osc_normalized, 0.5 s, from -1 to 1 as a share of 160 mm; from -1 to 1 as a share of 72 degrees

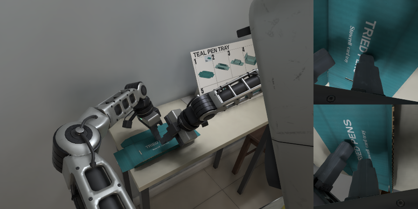R 454 44 46, 37 43 -82, -88 -13 -46, 0. L 505 48 19, -20 -28 -94, 96 15 -25, 0. Base. Camera 38 241 529, 76 -31 -58, -39 -92 -1

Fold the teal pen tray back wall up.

[0.044, 0.009, -0.227, -0.014, 0.075, 0.001, 1.00, 0.410, 0.055, 0.067, 0.166, -0.161, -0.017, 1.00, 0.000, 0.000, 0.000]
